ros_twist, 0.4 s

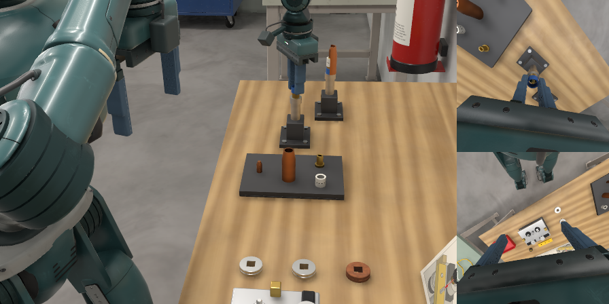R 285 -45 372, 0 0 -100, 0 100 0, 110. L 278 559 137, 0 0 -100, -71 70 0, 21. Base. Camera 667 -611 695, -38 78 -51, 91 41 -4

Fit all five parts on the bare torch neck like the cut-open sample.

right_twist: {linear: {x: 0.000, y: 0.000, z: 0.000}, angular: {x: 0.00, y: 0.00, z: 0.00}}
right_gripper: {position: 0.110}
left_twist: {linear: {x: -0.001, y: 0.000, z: -0.010}, angular: {x: 0.00, y: 0.00, z: 0.00}}
left_gripper: {position: 0.016}
cmd_vel: {linear: {x: 0.000, y: 0.000}, angular: {z: 0.000}}
